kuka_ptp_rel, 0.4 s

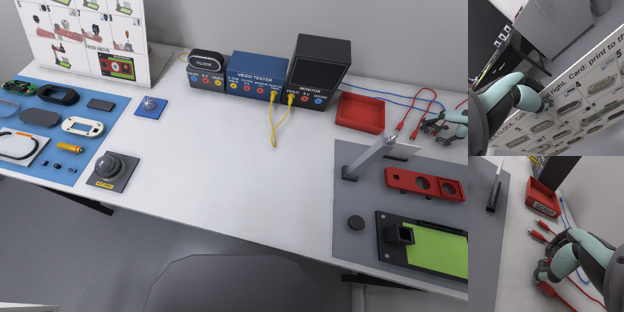R joints 25 71 -2 64 128 -88 -31, 492 -538 803, -6 8 -99, 79 61 0, 11, tips 14 23 91, 14 56 92, 5 37 62. L joints -62 12 52 105 60 -49 48, -127 631 732, -1 -1 -100, -1 -100 1, 0, tips 12 -38 103, 17 -47 104, 4 -48 105. Torso joints 172. Base. Head 0 49. Camera 176 0 1269, 48 0 -88, 0 -100 0

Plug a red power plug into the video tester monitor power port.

R: PTP_REL {A1 8.89, A2 -2.17, A3 -2.66, A4 -12.59, A5 -0.29, A6 -5.05, A7 -4.52}
R: GRIP(11.4)
L: PTP_REL {A1 -0.01, A2 0.00, A3 -0.01, A4 -0.03, A5 0.03, A6 0.04, A7 -0.05}
